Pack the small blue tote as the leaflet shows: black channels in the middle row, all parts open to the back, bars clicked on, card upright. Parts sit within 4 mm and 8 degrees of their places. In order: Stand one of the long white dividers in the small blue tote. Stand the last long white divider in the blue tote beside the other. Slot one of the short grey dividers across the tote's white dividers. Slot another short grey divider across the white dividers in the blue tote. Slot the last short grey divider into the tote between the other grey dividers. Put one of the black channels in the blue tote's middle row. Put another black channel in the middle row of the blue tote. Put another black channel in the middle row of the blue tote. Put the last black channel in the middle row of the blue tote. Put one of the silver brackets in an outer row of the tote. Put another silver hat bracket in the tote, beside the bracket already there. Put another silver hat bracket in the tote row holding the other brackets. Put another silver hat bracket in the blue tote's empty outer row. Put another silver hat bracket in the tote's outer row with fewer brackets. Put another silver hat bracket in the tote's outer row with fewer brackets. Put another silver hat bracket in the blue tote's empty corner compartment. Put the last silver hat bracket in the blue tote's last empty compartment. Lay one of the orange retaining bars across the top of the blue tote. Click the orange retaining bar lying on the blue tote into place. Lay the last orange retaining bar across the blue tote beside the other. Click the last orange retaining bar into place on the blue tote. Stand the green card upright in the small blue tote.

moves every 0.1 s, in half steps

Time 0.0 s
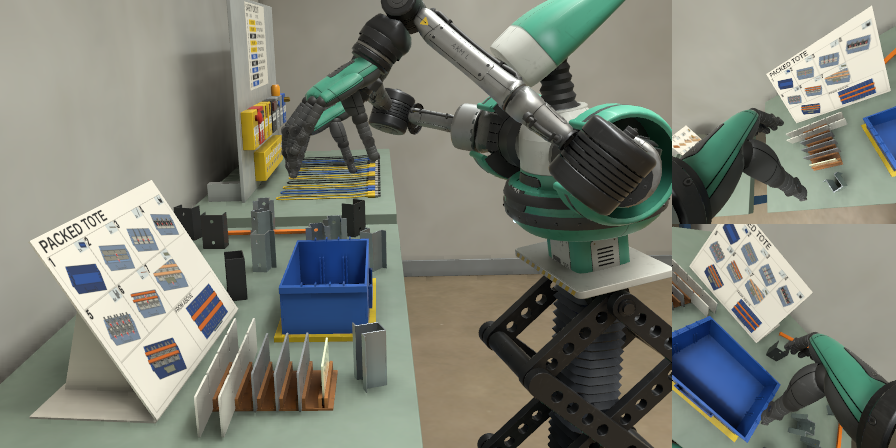C515 R491563590500600500402500482096t515488623i521606624m504606625r487607622l472604602e531545674 L497542497501600500599500517096t515512623i521394624m504394625r487393622l472396602e579542463

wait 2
R500502500e502496501 L500502500e503496499
Re505492503 Le507492497
Re507488505 Le511486498
Re509482504 Le514482497
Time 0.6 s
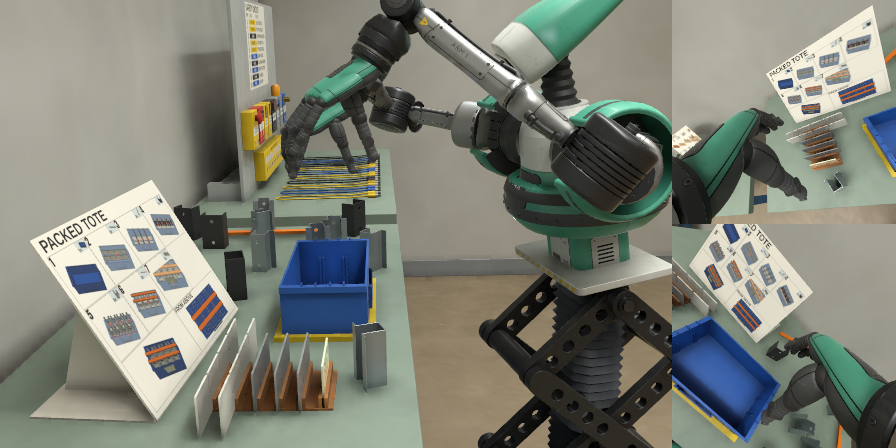C515 R491563590500600500402500482096t515488623i521606624m504606625r487607622l472604602e532543675 L497542497500600500599500517096t515512623i521394624m504394625r487393622l472396602e581541462

R502504501e511480505 Le515480496
Re513474506 Le519474496
Re513474506 Le519474496
Re513472506 Le519470496
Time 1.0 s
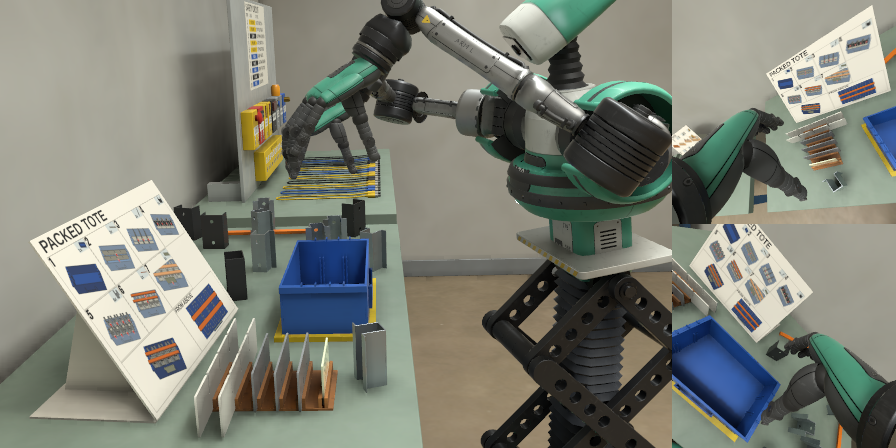C515 R491564590500600500402500482096t515488623i521606624m504606625r487607622l472604602e534539676 L498542497501600500599499517096t515512623i521394624m504394625r487393622l472396602e584536462

Re513468506 Le519466496
Re511474505 Le517472497
Re511472505 Le517470497
Re509472504 Le517470500
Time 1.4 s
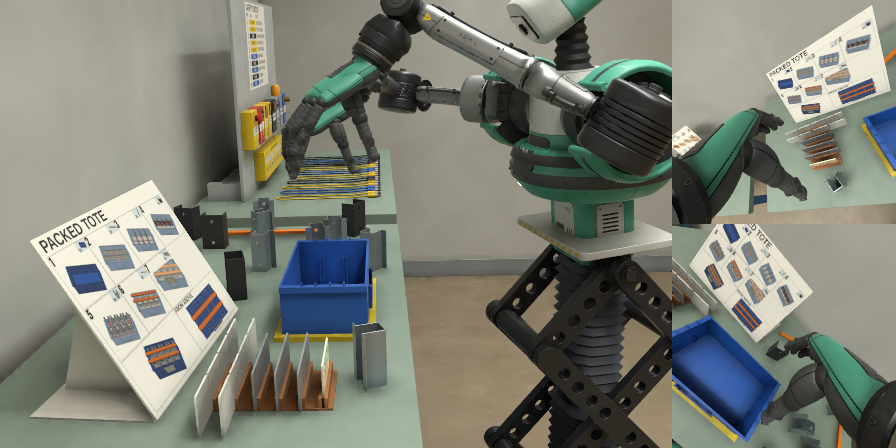C515 R491564590500600500402500482096t515488623i521606624m504606625r487607622l472604602e536533677 L497542497501600500599499517096t515512623i521394624m504394625r487393622l472396602e587530461

Re509474504 Le514472497
Re508476503 Le513474499
R500498500e508476503 L500498500e513472499
Re509474501 Le513472499
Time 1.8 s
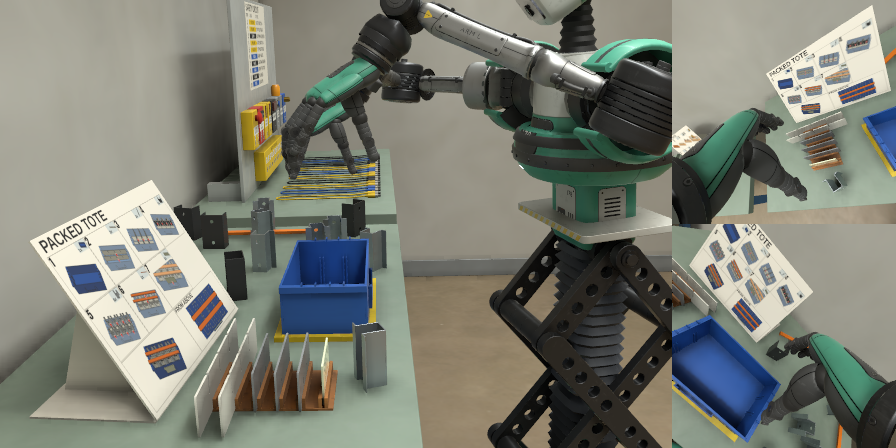C515 R491564590500600500402500482096t515488623i521606624m504606625r487607622l472604602e538528677 L497542497501600500599499517096t515512623i521394624m504394625r487393622l472396602e590525461

Re509470501 L500498500e513466499
Re506474502 Le512472501
Re504484501 Le508480498
R502502501 L500502500
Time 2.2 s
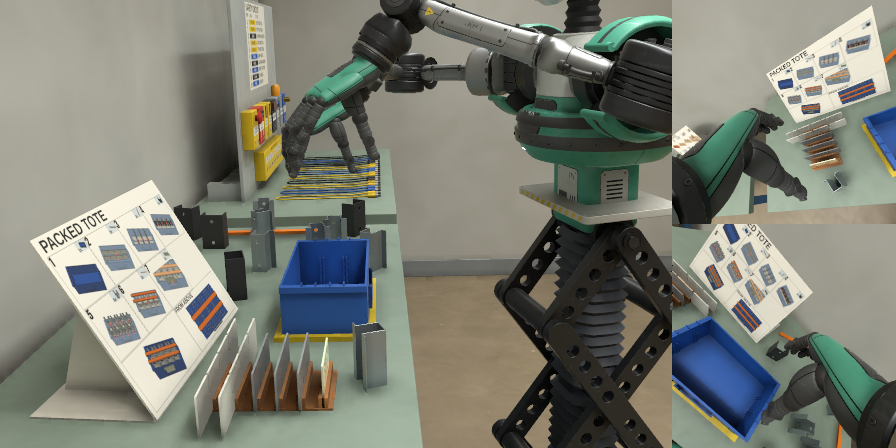C515 R491564590500600500402500482096t515488623i521606624m504606625r487607622l472604602e539523678 L498542497501600500599499517096t515512623i521394624m504394625r487393622l472396602e592519461

hold
hold
hold
hold
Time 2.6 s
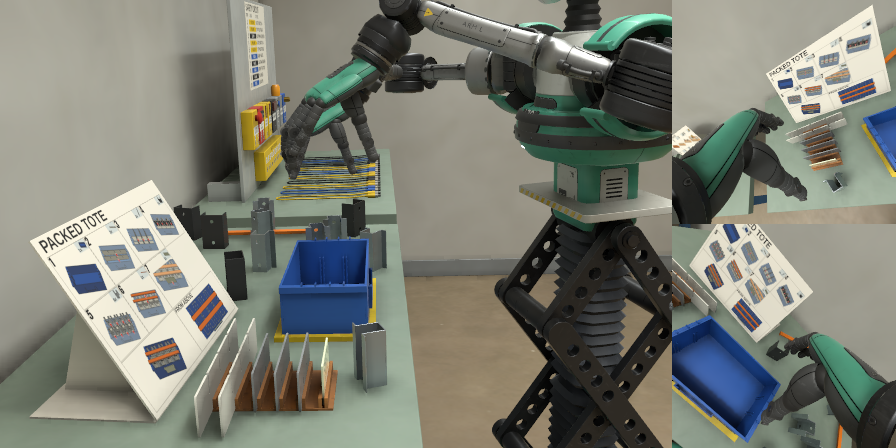C515 R491564590500600500402500482096t515488623i521606624m504606625r487607622l472604602e539523678 L497542497501600500599499517096t515512623i521394624m504394625r487393622l472396602e592519461

hold
hold
B502499496
B507494483
B515487465
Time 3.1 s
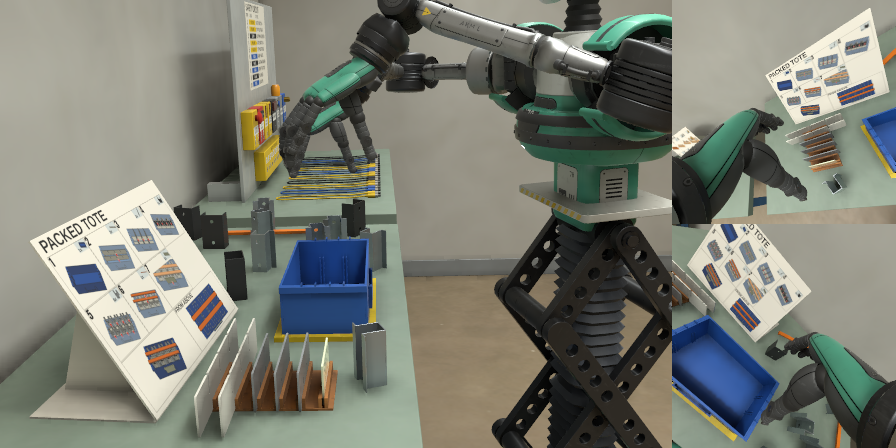C515 R491563593500600500401500484096t515488623i521606624m504606625r487607622l472604602e540523679 L496542499500600500599500515096t515512623i521394624m504394625r487393622l472396602e589519462

B521481448
B524478440
B524479441
B520483452
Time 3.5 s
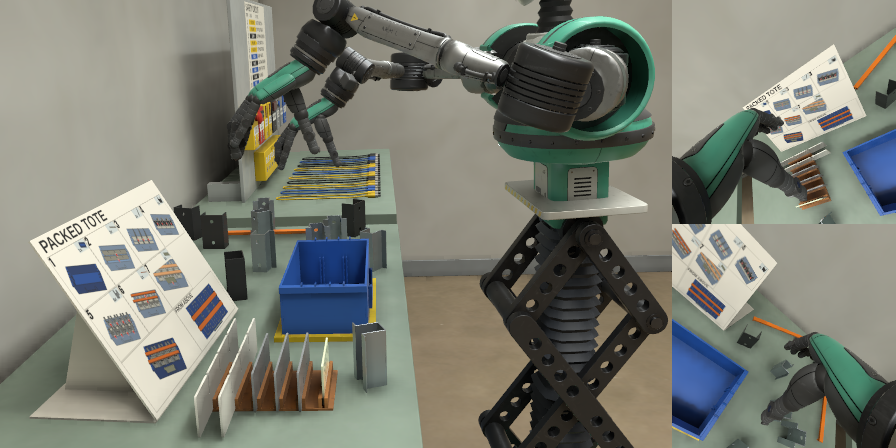C515 R482564619500600500400500499096t515488623i521606624m504606625r487607622l472604602e545523696 L473543526501600500600499500096t515512623i521394624m504394625r487393622l472396602e561519473

B513489469
hold
hold
hold
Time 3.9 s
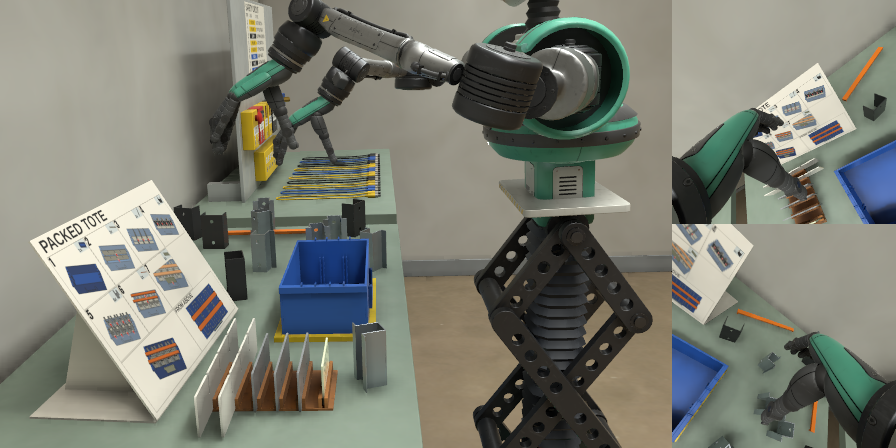C515 R482564628500600500400500505096t515488623i521606624m504606625r487607622l472604602e548523702 L467542535501600499600499495096t515512623i521394624m504394625r487393622l472396602e551519479

hold
hold
hold
hold
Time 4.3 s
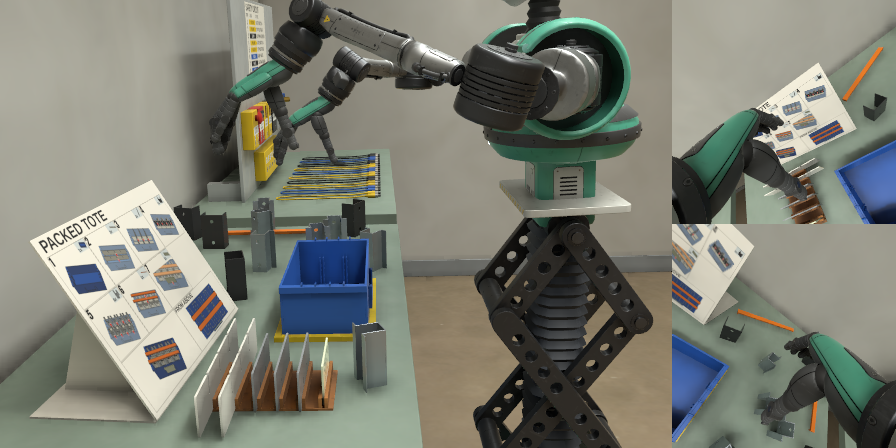C515 R481564628500600500400500505096t515488623i521606624m504606625r487607622l472604602e548523702 L466542536501600500600499495096t515512623i521394624m504394625r487393622l472396602e551519479

hold
hold
hold
hold
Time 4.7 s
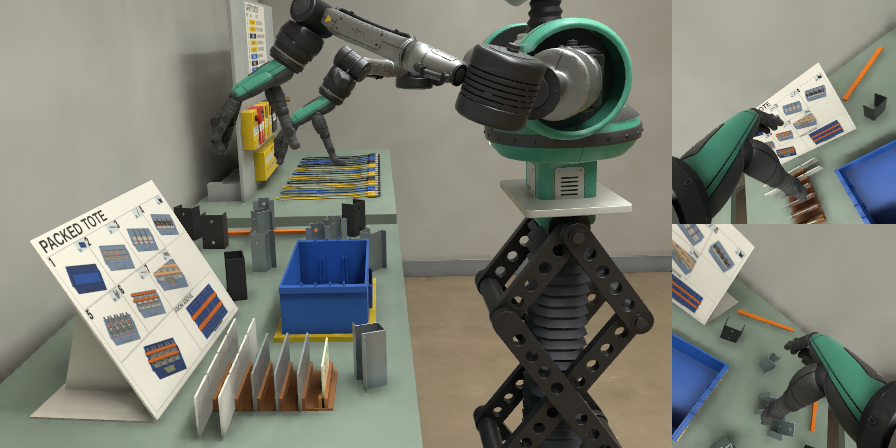C515 R482563628500600500400500505096t515488623i521606624m504606625r487607622l472604602e548523702 L467542535501600500600499495096t515512623i521394624m504394625r487393622l472396602e551519479

R497500501498500499500
R498502496492504497500
R494502491485508494500e500498500
R491502484475514490500e500496500
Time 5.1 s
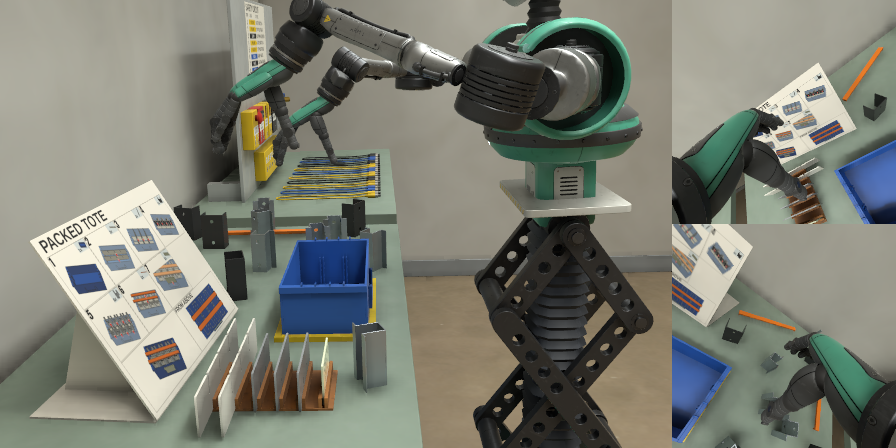C515 R481564627502600495400502507096t515488623i521606624m504606625r487607622l472604602e548523702 L467542535501600500600499495096t515512623i521394624m504394625r487393622l472396602e551519479

R484502482466520489500e500494500
R480500476457526485500e498496499
R472494474448534481500e498496499
R464486471437540479500e500496500
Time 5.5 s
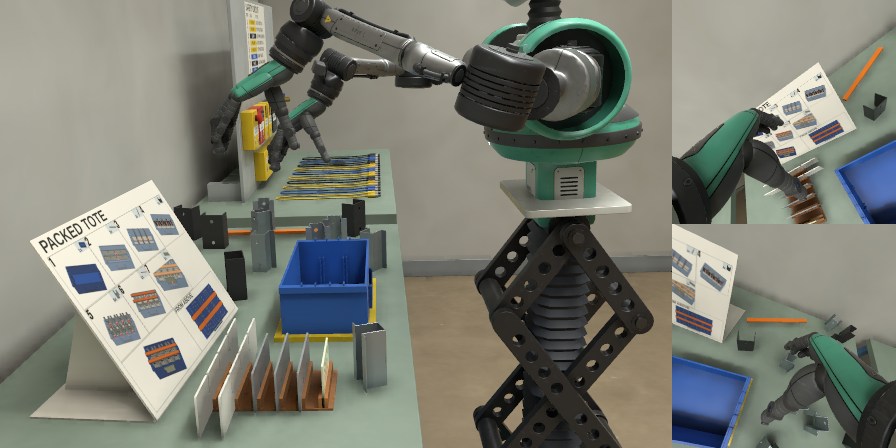C515 R477564621509594466404517521096t515488623i521606624m504606625r487607622l472604602e547522702 L467542535501600500600499495096t515512623i521394624m504394625r487393622l472396602e551519479

R453474473429548476500e502492501
R441462479420558472500e500492500
R427444486411566468500e500490500
R410428501402572467500e500492500
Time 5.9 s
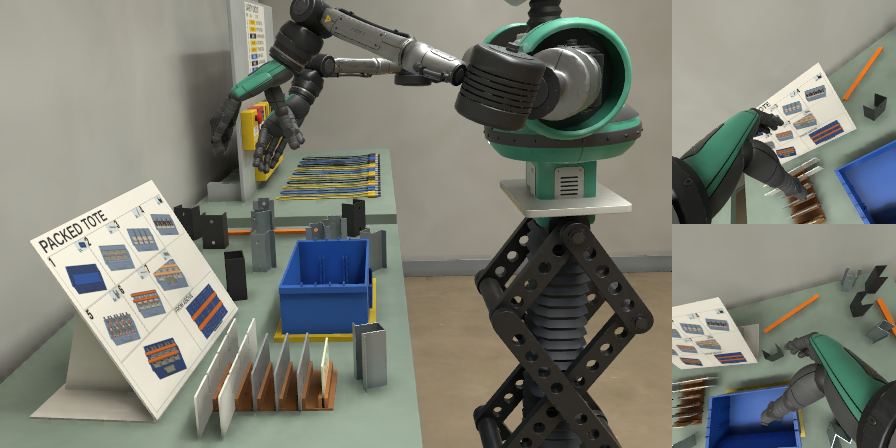C515 R466555614502561421422551537096t515488623i521606624m504606625r487607622l472604602e547520701 L467542535501600500600499495096t515512623i521394624m504394625r487393622l472396602e551519479

R391410525396580465500e502494501
R377398556388586462500e500492500
R366388590378590463500e500492500
R361380633370594464500e500490500
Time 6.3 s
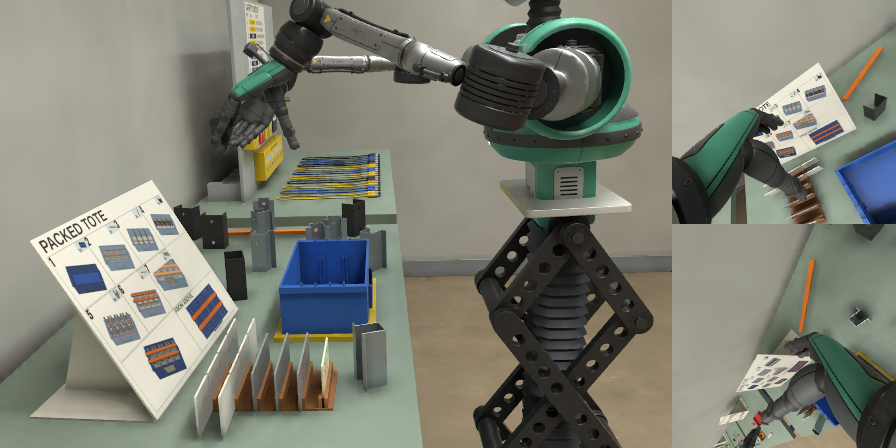C515 R440533623458496409459590515096t515488623i521606624m504606625r487607622l472604602e547519701 L467542535501600500600499495096t515512623i521394624m504394625r487393622l472396602e551519479

R366388658360592465500e498492496
R379410635347582468500
R393452604334574469500
R407500594326568468500
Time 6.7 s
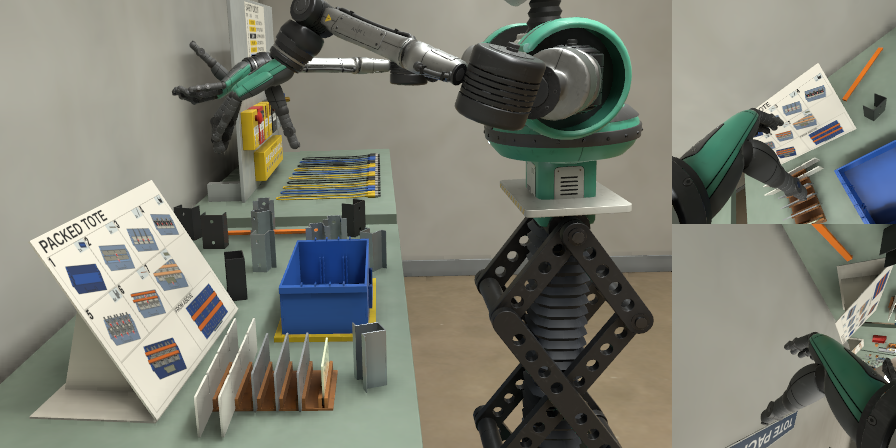C515 R413514651415452481470575441096t515488623i521606624m504606625r487607622l472604602e543521697 L467542535500600500600500495096t515512623i521394624m504394625r487393622l472396602e552519479

R423544609320568469500
R449574613332566473500e472546456
R482552604371554480500e489520480
R507508589410538487500
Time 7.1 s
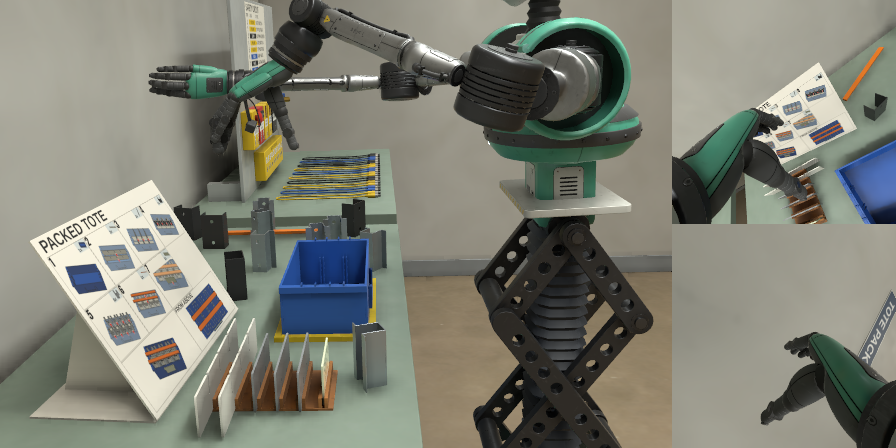C515 R402525676418494556444495417096t515488623i521606624m504606625r487607622l472604602e537528689 L467542535501600500600499495096t515512623i521394624m504394625r487393622l472396602e551519479

R519488576430528489500
R523492562437524486500
R524498550439522483500e511484515
R523506537442518482500
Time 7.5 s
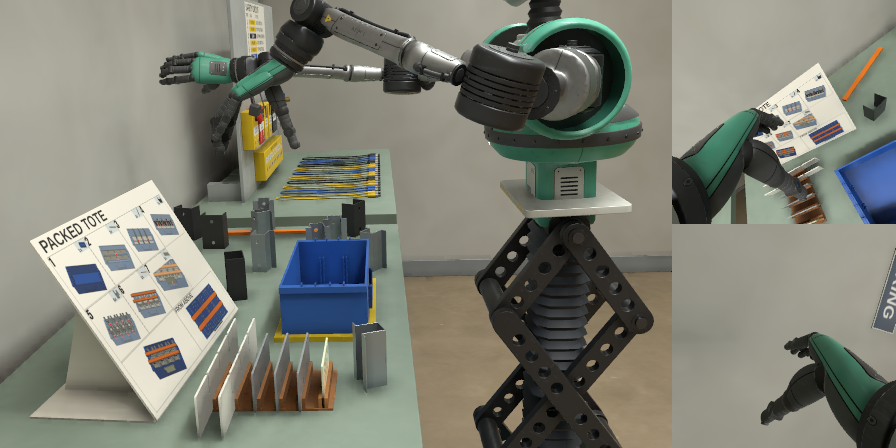C515 R406525690430530565429468438096t515488623i521606624m504606625r487607622l472604602e539524693 L467542535501600500600499495096t515512623i521394624m504394625r487393622l472396602e551519479

R522508527445514482500
R525508517448510481500
R527506506450506481500
R529510500453506480500e511484512
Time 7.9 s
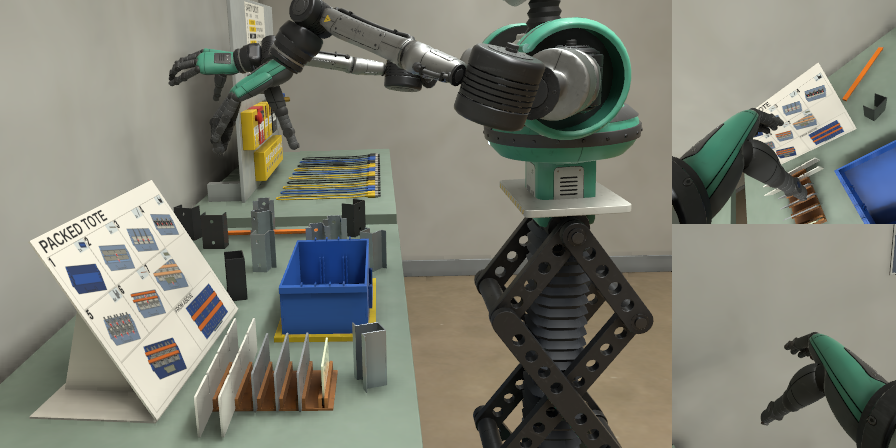C515 R412528693441561553419459458096t515488623i521606624m504606625r487607622l472604602e541522695 L467542535501600500600499495096t515512623i521394624m504394625r487393622l472396602e551519479

R528530502444516476500e502484504
R527554504433526471500e498494496
R528564502432532468500e494500491
R527556496440530471500e490500490
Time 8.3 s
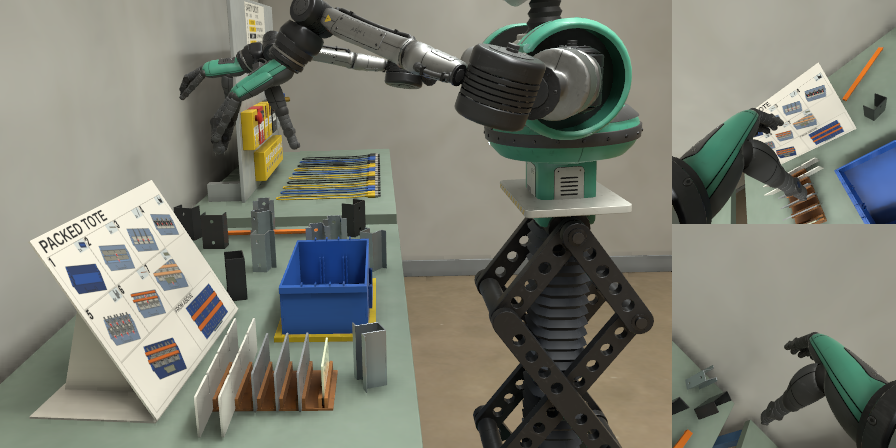C515 R418538693461588528408463488096t515488623i521606624m504606625r487607622l472604602e541521695 L467542535501600500600499495096t515512623i521394624m504394625r487393622l472396602e551519479

R526542491452526474500e496498492
R521532490461520478500
R516518491471514485500
R511512495482508490500
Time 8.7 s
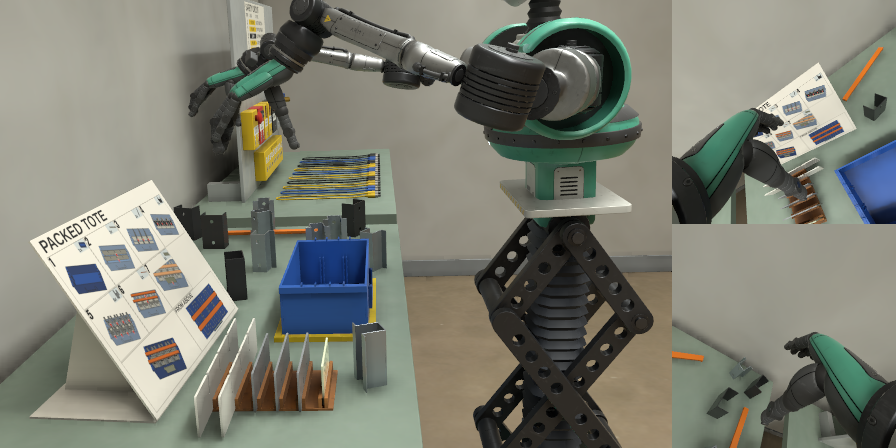C515 R423545690478597506403477511096t515488623i521606624m504606625r487607622l472604602e540521694 L467542535501600500600499495096t515512623i521394624m504394625r487393622l472396602e551519479

R505506496493504495500
hold
hold
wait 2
Rr500496501
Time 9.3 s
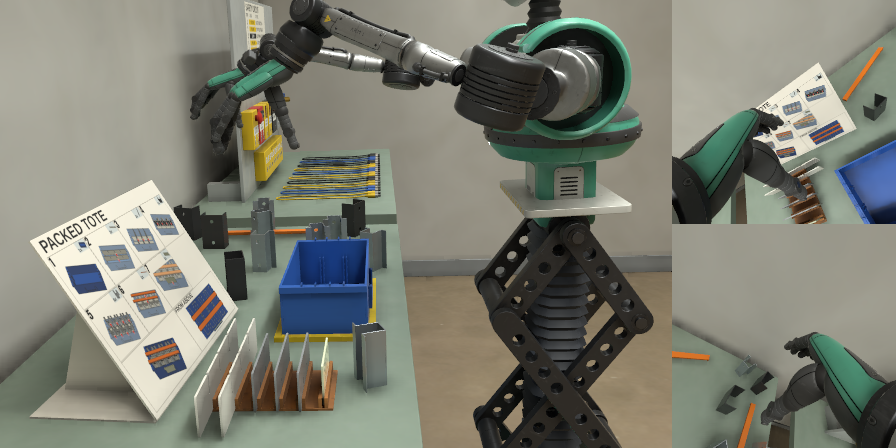C515 R424546689480598503403479513096t515488623i521606624m504606625r487607622l472604602e540521693 L467542535501600500600499495096t515512623i521394624m504394625r487393622l472396602e551519479

Ri501500500m501500500r500476499l501488505
Ri502500500m502500500r501442481l505457504
Ri502500500r502440455l507437481
Rr502462451l506450455
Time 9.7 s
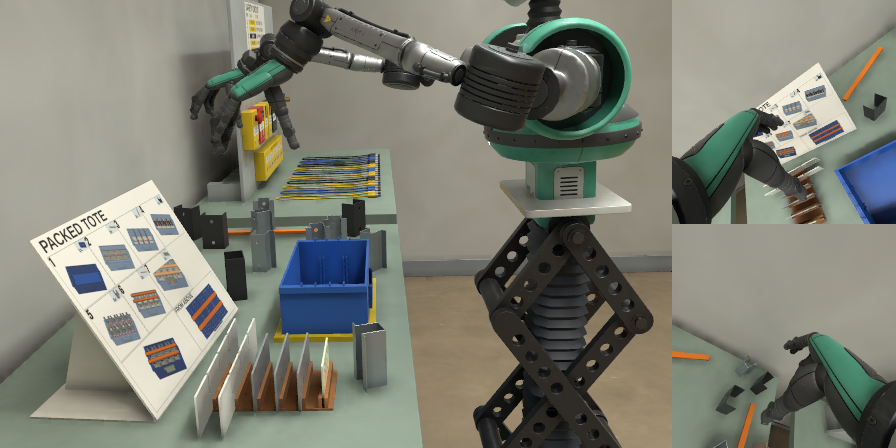C515 R423546690480598503403479513096t515488623i523605624m506606625r488551603l476561605e540521693 L467542535501600500600499495096t515512623i521394624m504394625r487393622l472396602e551519479

Rr501489467l502478458
Rr501499488l501498475
Rl501500495
Rr501500498l501500498
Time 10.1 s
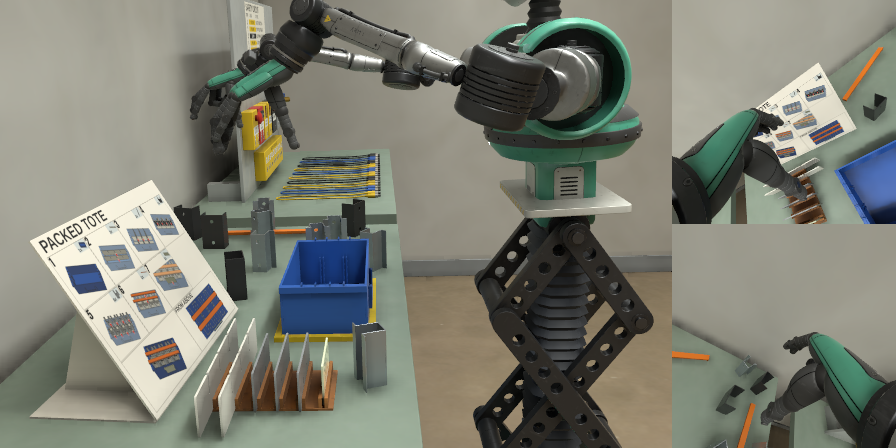C515 R424546690480598503403479513096t515488623i523606624m506606625r490540570l479538562e540521693 L467542535501600500600499495096t515512623i521394624m504394625r487393622l472396602e551519479

Rr500500498l500500498 Lr500504501
Rr500500498l500501497 Li501500500m501500500r500524499l501512505
Rr500500498l500500499 Li502500500m502500500r501558481l504543504
Rr500500498l500500499 Li502500500r502560455l507563481
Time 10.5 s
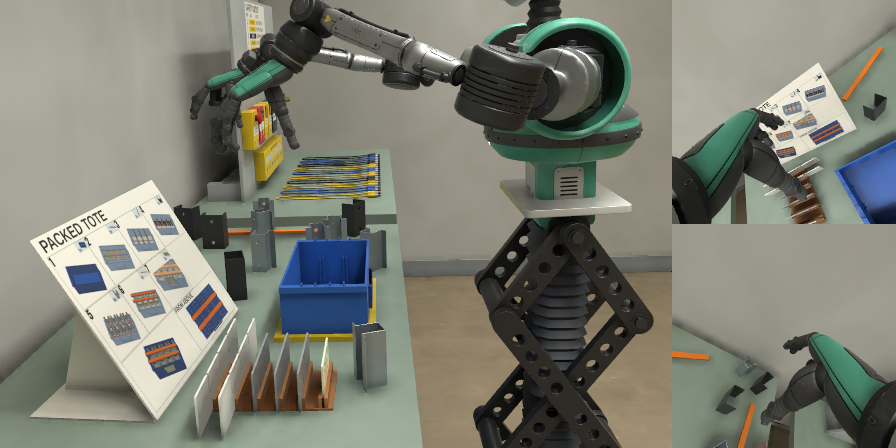C515 R423546690480598503403479513096t515488623i523606624m506606625r490540568l479539560e540521693 L467542535501600500600499495096t515512623i522395624m505394625r488437613l474425609e551519479

Lr503538450l506550456
Rr500501499 Ll503523457
Ll500502475
Ll500500494
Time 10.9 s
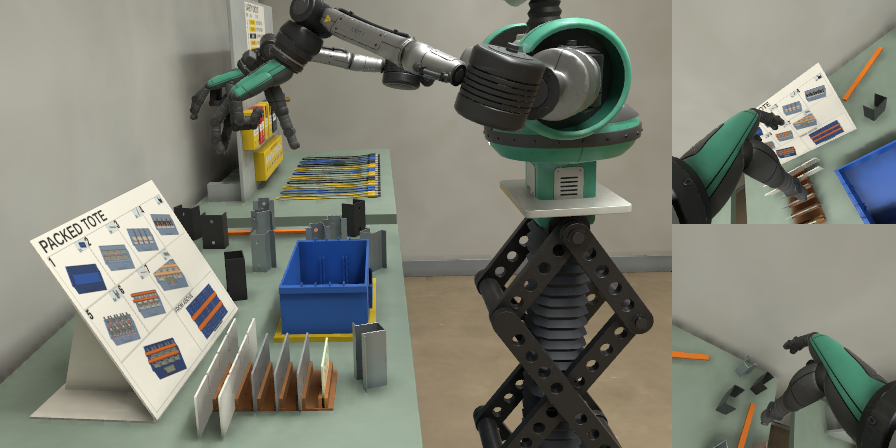C515 R424546690480598503403479513096t515488623i523606624m506606625r490540566l479539559e540521693 L467542535501600500600499495096t515512623i523394624m506394625r490460570l478462562e551519479

L499506494t500497501i501507501m500504500r500500496l500499496
L493524476t500491501i501513501m500509500
L486546454t500489501i500514501m500512500
L479566435t500488500i500512500m500512500
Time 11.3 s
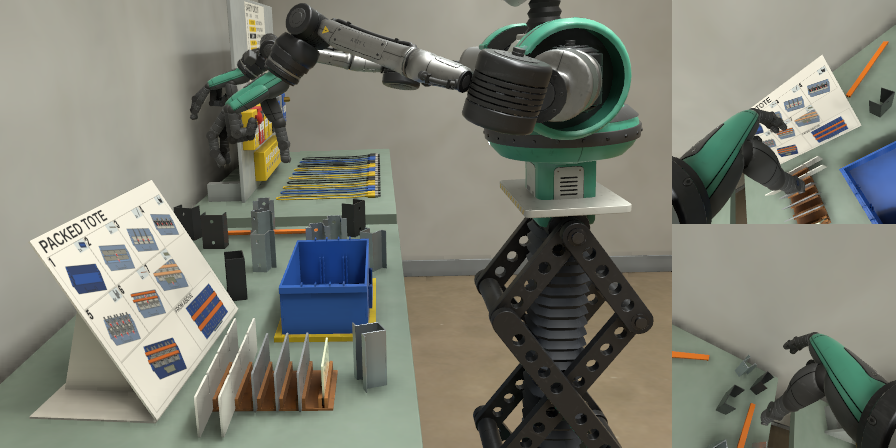C515 R424546690480598503403479513096t515488623i523606624m506606625r490540566l479539559e540521693 L465548529501600500600499495081t515502624i524408626m506404625r490460566l478461559e554520477

L477580424t500488500i500511500m500512500
L476586418t500488500i500511500m500512500
L474586417499500502500t500486500i500511500m500512500
L474584417t500488500i500512500m500512500
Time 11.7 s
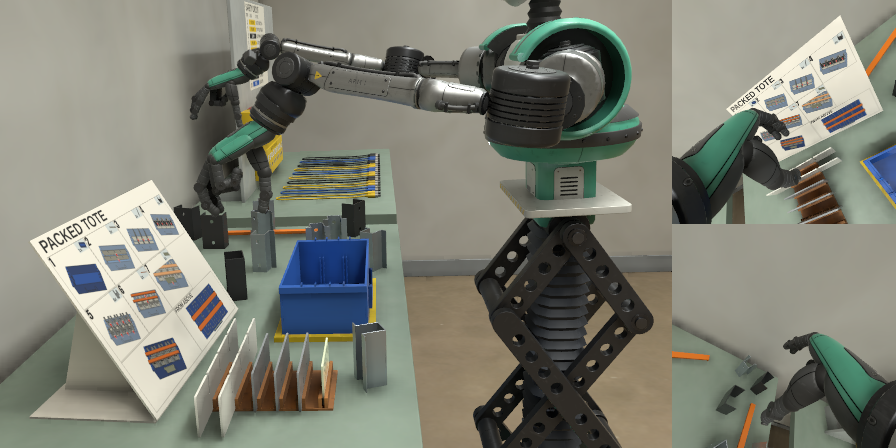C515 R424546689480598503403479513096t515488623i523606624m506606625r490540566l479539559e540521693 L460565513501600500600499494052t515487624i524422626m506419625r490460566l478461559e559525474

L474584417t500489500i500512500m500512500
L474584417t500490500i500506500m500512500
L476586418t500491500i500505500m500505500
L477588421t500497500i500503500m500505500e495512504
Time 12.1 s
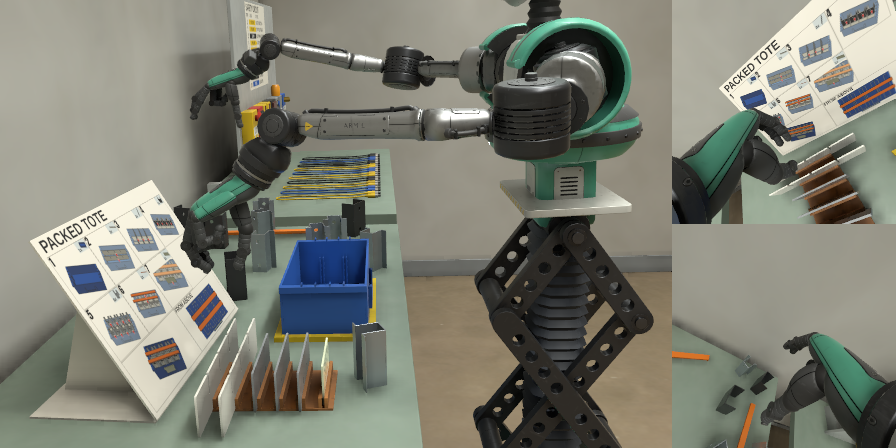C515 R424546690480598503403479513096t515488623i523606624m506606625r490540566l479539559e540521693 L455582497501600500600499494029t515475624i524432626m506431625r490460566l478461559e561528474

L480592430t500497500
L484596453499500502500t500496499i500503499m500504499r500500499
L491596474t499500500i500501500m500501500
L497576491t500499500i500499500
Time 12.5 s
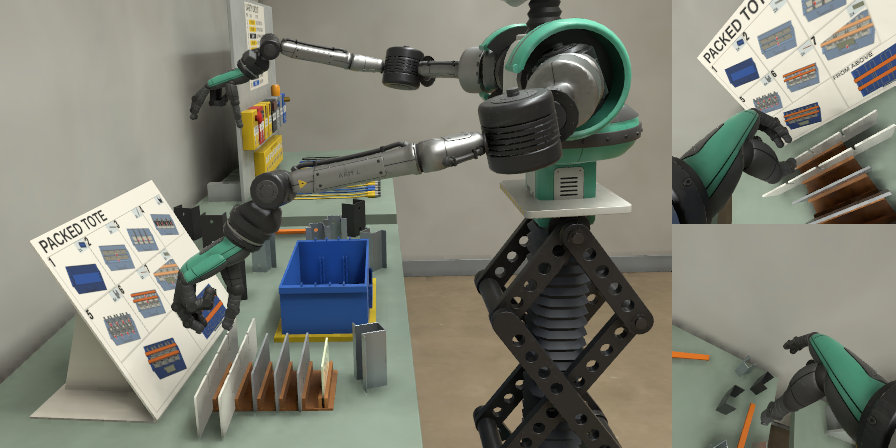C515 R423546689480598503403479513096t515488623i523606624m506606625r490540566l479539559e540521693 L452601488501600499600499494024t515473624i524435625m506434625r490460566l478461559e558533476

L498550499i500499500
L501522503
hold
hold
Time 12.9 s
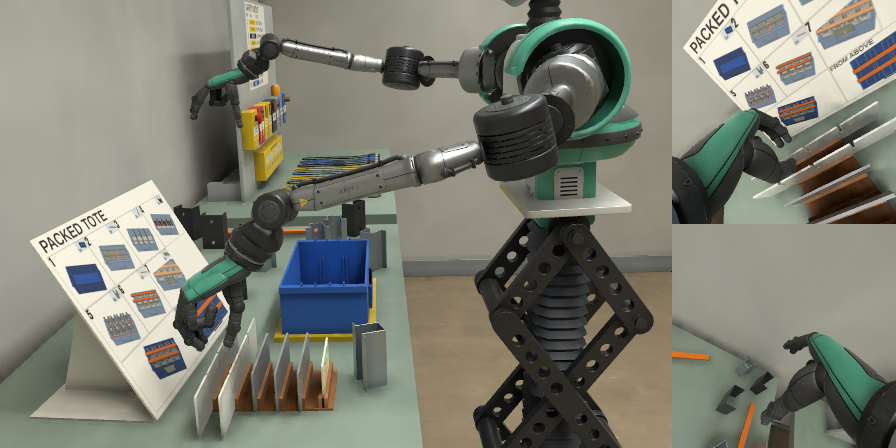C515 R424546690480598503403479513096t515488623i523606624m506606625r490540566l479539559e540521693 L452606488500600499600500494025t515473624i524434625m506434625r490460566l478461559e557535477

L500498500
hold
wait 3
L499514504t500499500m500501500
L497530508t500495500i500504500m500505500
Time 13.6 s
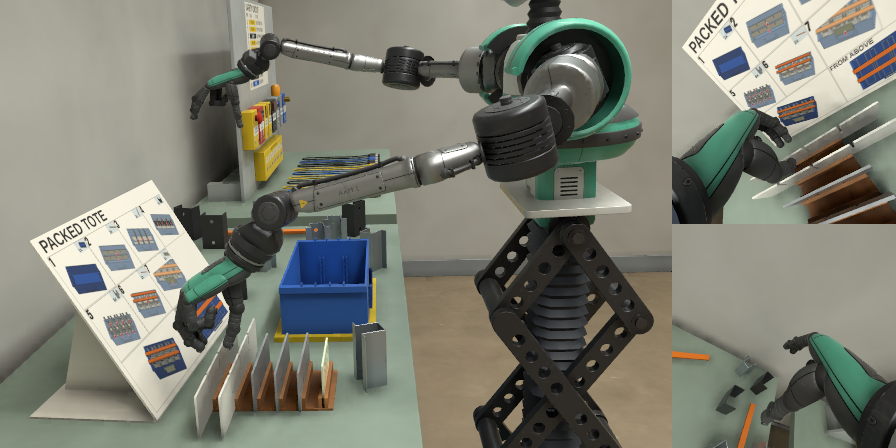C515 R424546690480598503403479513096t515488623i523606624m506606625r490540566l479539559e540521693 L452607488500600499600500494024t515473624i524434625m506434625r490460566l478461559e557535477

L498542506
L499540502t500495500i500504500m500505500
L500526500t500496500i500504500m500505500
L500508500500500500500t500496500i500504500m500505500
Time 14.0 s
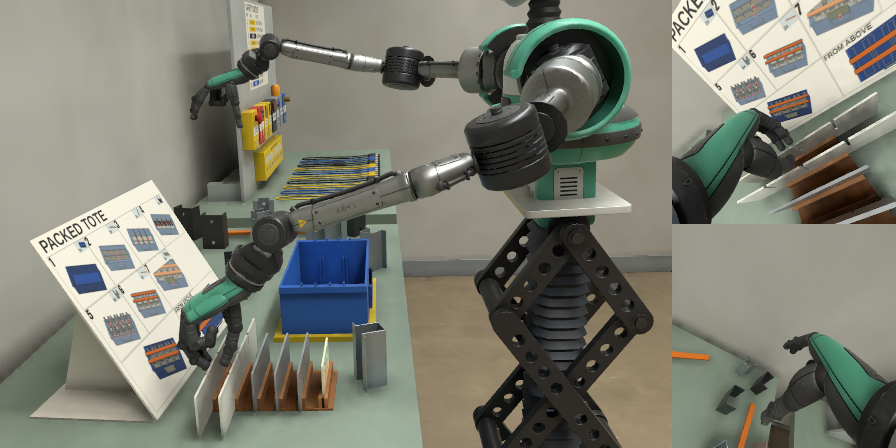C515 R423546689480598503403479513096t515488623i523606624m506606625r490540566l479539559e540521693 L451614489500600499600500494012t515467624i524439625m506441626r490460566l478461559e555538479

L501500498t500496500i500505500m500505500
Lt500496500i500505500m500505500
Lt500496500i500505500m501505500
Lt500496500i500505500m500505500
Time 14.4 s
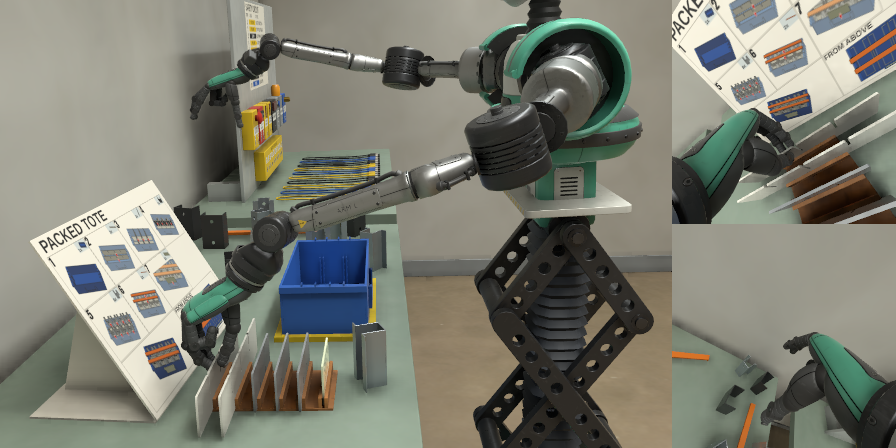C515 R424546690480598503403479513096t515488623i523606624m506606625r490540566l479539559e540521693 L451614489500600499600500494002t515463625i524445625m506446626r490460566l478461559e555538479

Li500505500m500501500
Lt500492497i499503498m499504497
Lt502476489i497509495m499511493r500499498l501500498
L500496500t505464480i496516492m499518489r500500497
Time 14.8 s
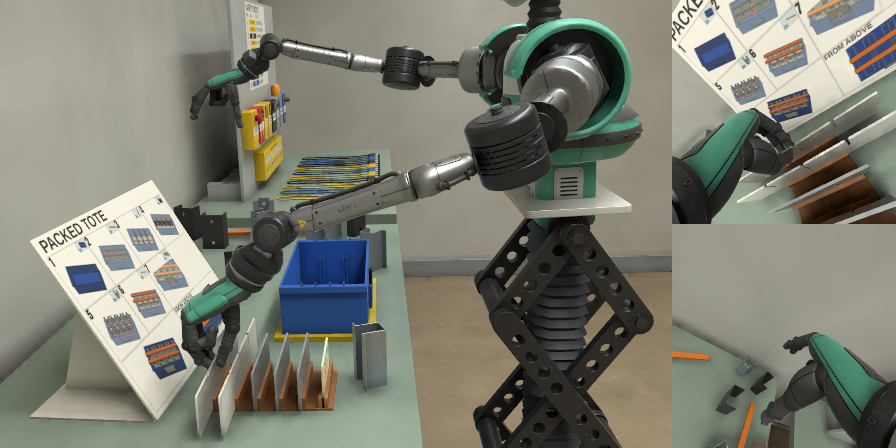C515 R423546690480598503403479513096t515488623i523606624m506606625r490540566l479539559e540521693 L451614489500600499600499494000t515460624i523447625m506447625r490460565l479461558e555538479

L500480500t506463478i496518491m499519488l501499497
L500460500m499520488r500500497
L502442501r500500497l500500498
L502432501i496519490r500500497l500500498
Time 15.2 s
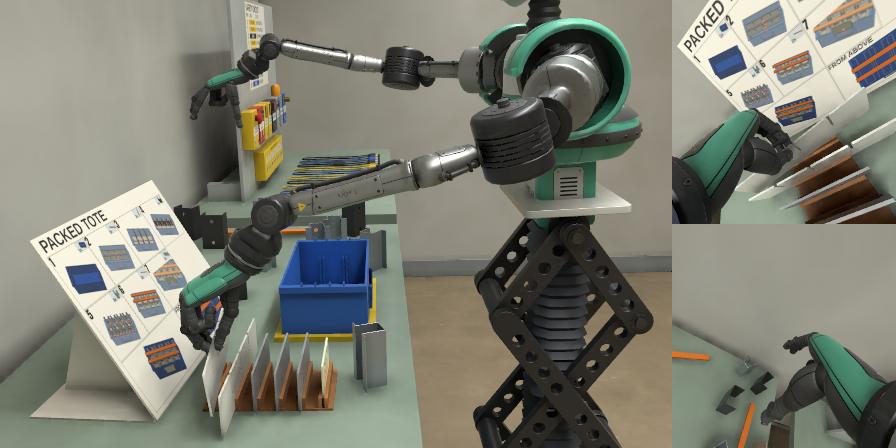C515 R423546689480598503403479513096t515488623i523606624m506606625r490540566l479539559e540521693 L451606489500600499600500494000t515458623i522446625m505448625r490460561l479460555e556536477

L500438500t505465480r500500497l500500498
L500454500
L499476502r500499497l500499498
L500488500
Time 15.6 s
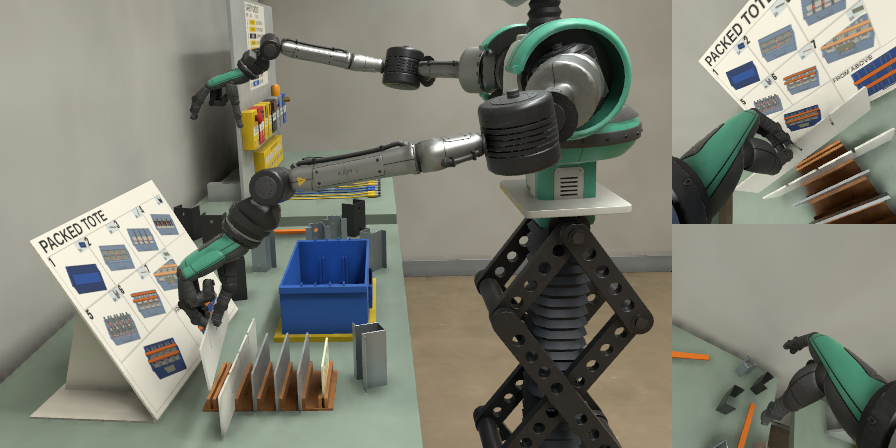C515 R424546690480598503403479513096t515488623i523606624m506606625r490540566l479539559e540521693 L451598489500600499600499494000t515459623i523446625m506448625r491459558l479460553e558533476

hold
L500498500r499499499l500499498
hold
hold
Lr500498499
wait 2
L500478500
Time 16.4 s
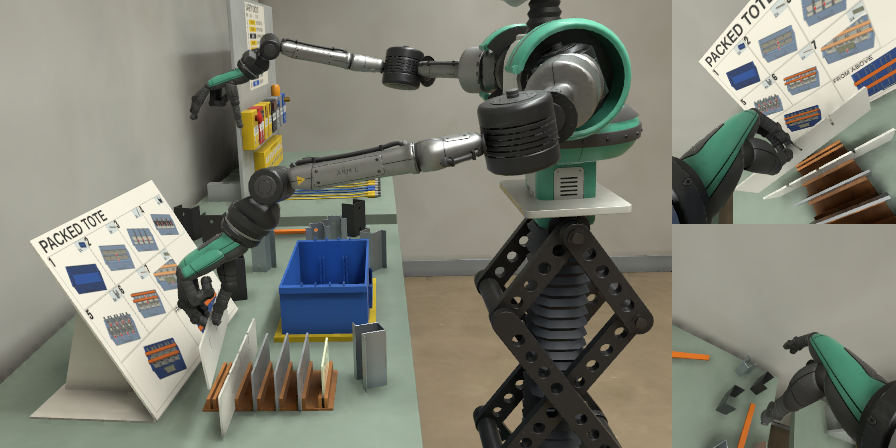C515 R423546689480598503403479513096t515488623i523606624m506606625r490540566l479539559e540521693 L451598489500600499600499494000t515459623i523446625m506448625r490457556l478458551e557533476

L502454501
L506424509
L514416522e515470489
L529428549501502503500
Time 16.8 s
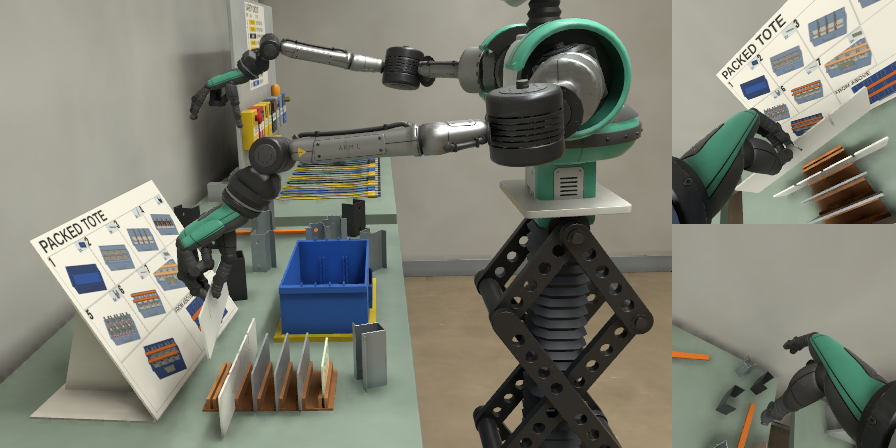C515 R423546689480598503403479513096t515488623i523606624m506606625r490540566l479539559e540521693 L452586491500600499600500494000t515459623i523446625m506448625r490457556l478458551e560529474

L546458575501504503500
L556484592501506503500
L555494596501504503500t503465480
L557500597501504503500
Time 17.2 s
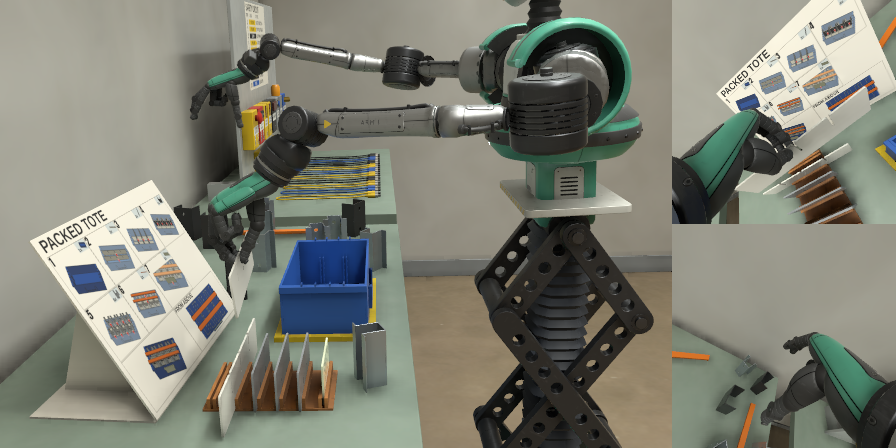C515 R424546690480598503403479513096t515488623i523606624m506606625r490540566l479539559e540521693 L462580507497600499600503492000t515459623i523446625m506448625r490457556l478458551e566527471

L558502600502504504500
L559500598502504504500
L557500597502504501500
L557500597501506503500
